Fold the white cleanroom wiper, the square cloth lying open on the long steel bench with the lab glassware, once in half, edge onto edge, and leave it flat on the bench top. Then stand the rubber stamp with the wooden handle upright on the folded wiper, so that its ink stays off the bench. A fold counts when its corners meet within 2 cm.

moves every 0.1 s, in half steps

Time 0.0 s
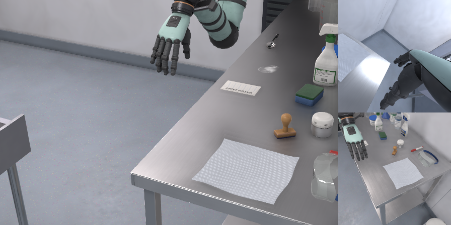C530 R504655598500600500453500412096t515488623i526605624m505606625r484606622l460602603e544663671

hold
B504498500
B515491500
B529483500
B539477500
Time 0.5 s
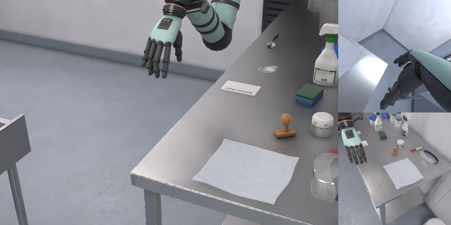C530 R498655594500600500453500412096t515488623i526605624m505606625r484606622l460602603e538663667

B543475500
B542477500
B534481500
B521488500
hold
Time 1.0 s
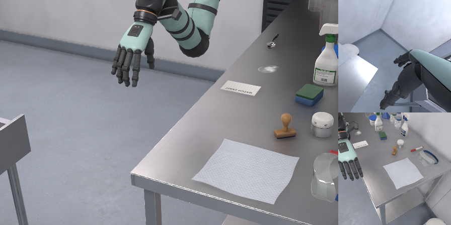C530 R477655582500600500453500412096t515488623i526605624m505606625r484606622l460602603e518663655

hold
hold
hold
hold
R507512491500496506500t500501500i500499500m500499500r500499500
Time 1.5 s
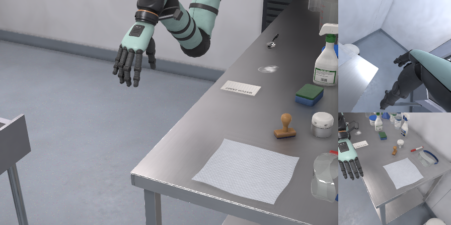C530 R479655582500600500453500412096t515488623i526605624m505606625r484606622l460602603e519663655

R516528481501492513500t500504501i500496501m500496500r500496500l501497502
R531544470500488517500t500507501i499493501m500492500r501493500l501495503
R542554464499482520500t500509501i499491501m500490500r501490500l502492504
R557560464498478516500t500511500i499490500m500489500r501489500l502492504
R569560468496474512500t500511500i499490500m500489500r501489500l502491503
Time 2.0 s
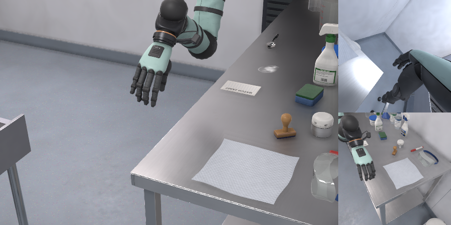C530 R489669573483599499469493405078t515500624i525593626m505594625r485594622l462593608e525668661

R576560476496472506500t500511500i499490500m500489500r501489500l502491502
R573556484496474501500t500511500i499489500m500489500r501489500l502491501
R555540491497482499500t500511500i499489500m500489500r501489500l502491500
R528520495499492498500t500512500i499490500m500489500r501489500l502491500
R516510496499496498500t499500500i500500499m500499500r500495500l501495500e519506510
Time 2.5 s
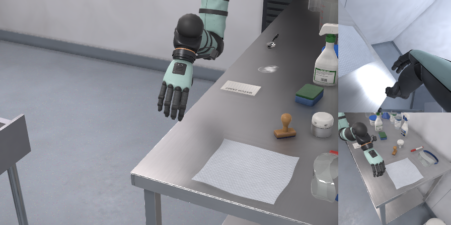C530 R503679570483598494485491401045t515517624i523577626m505577625r487577622l465578609e532672668

R516508496499494498500t500511499i500494499m500497499r500495500l501495500e525506509
R518512501t500499500i500498500m500498500r500499500l500498500e525504507
R512510502500496500500t500503500i500495500m500495500r500497500l501497500e521502498
R512508502500496500500t500501500i500499500m500500501e522500489
R516510502500496500500t501521496i499490498m500496499e518498486
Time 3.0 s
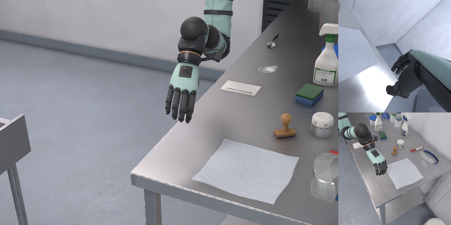C530 R508681570484598493489491401039t515520624i523574625m505575625r487573622l466574609e538672668

R506508504t500501500i500499500m500499500e508498493
R498504501t500503499i500498500m500497499e501498497
Rt500490501i500504501m500500501
Rt500495501
hold
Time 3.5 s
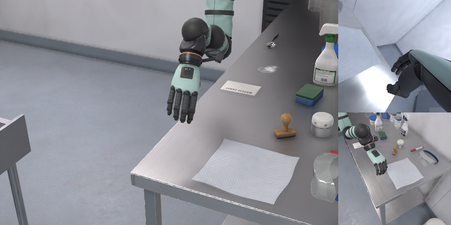C530 R508682570484598493490491401036t515522624i523572625m505573626r487573622l466574609e539672667

hold
R503498490499498503500t500502500i500498500m500497499r500497500l501497500
R505496481498496505500t500505500i500496500m500495499r500495500l501495500e495500504
R509498479496494506500t500502500i500499500m500498500e490502513
R512502487497494503500t501511498i500495499m500497499e493504514
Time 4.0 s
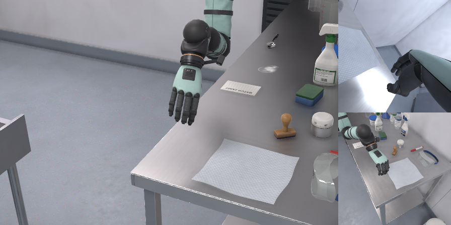C530 R509682567480598491493489401031t515524624i523570625m505569625r487568622l467569609e538672668

R520502485496494501500t500501500i500499500m500499500e493502509
R528506484496492500500t500508498i500496499m500498499e493502509
R539512489495488498500t499497501i500502501m500500501e495504509
R544520497497486497500t500504499i500499500m500499500
R549526504500486494500t501514496i499493498m500497499
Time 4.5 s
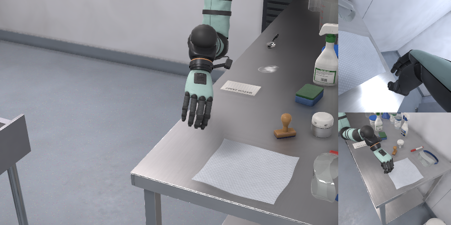C530 R518685564482597486504486401023t515530623i522568625m505568625r487568622l467569609e536673670

R552532511503486490500t500497501i500499500m500499500
R554538521504484490500m500501501
R557544533506484487500m500502501
R554548543509484485500
R546548550514484486500i500501500
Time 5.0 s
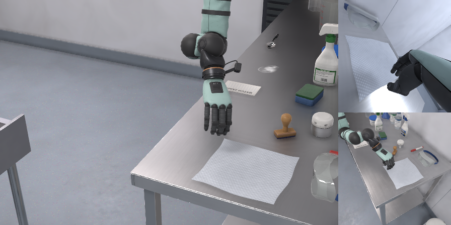C530 R533696573494599490517491402026t515526625i522567625m505568625r487568622l467569609e535674673

R539546555516486487500
R529536545513490490500
R513518523
R502504506503498497500
hold
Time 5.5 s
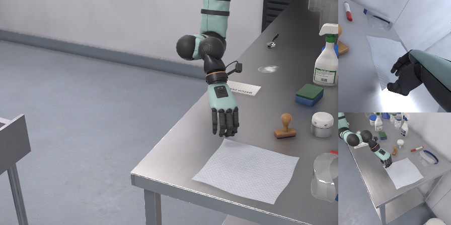C530 R538702581500600497523497403027t515526625i522568625m505568625r487568622l467569609e534674674

hold
hold
hold
R500516500
R500532500
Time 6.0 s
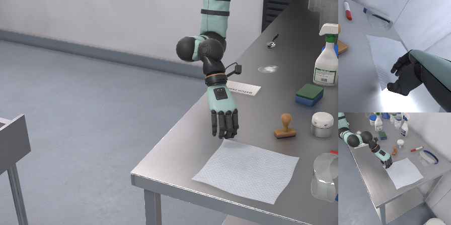C530 R538704581501600498523498403027t515526625i522568625m505568625r487568622l467569609e535674675

R501536502500498500500
R498534501
R498528501
R500522504
hold
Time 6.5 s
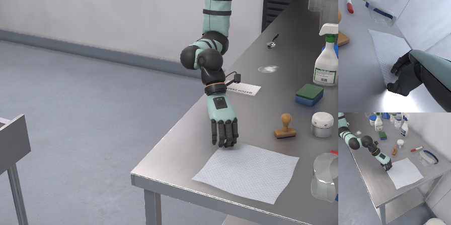C530 R538710581501600498523497403028t515525625i522568625m505568625r487568622l467569609e537675680

Rt500503500i500499500m500498500r500498500l500498500
Rt500505499m500499500r500496500l501496500
Rt501517496i499493499m500496499r500495500l501495500
R501510502t502529490i499486496m500493497
Rt504533487i499484495m500491497
Rt502516494i499491497m500495499r500497500l501497500
